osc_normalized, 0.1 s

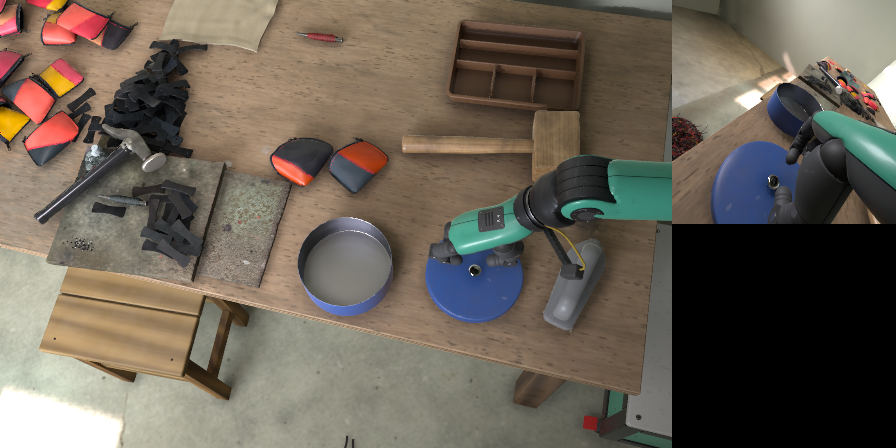R 614 111 51, 0 0 -100, 99 16 0, 20, tips 24 30 133, 25 87 135, 8 55 93. Camera 619 507 1105, 20 -36 -91, -96 -26 -11

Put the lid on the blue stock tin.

[-0.004, 0.010, -0.043, 0.000, 0.000, 0.000, 0.66, 0.000, 0.000, 0.000, 0.000, 0.000, 0.000, 0.000, 0.000, 0.000]
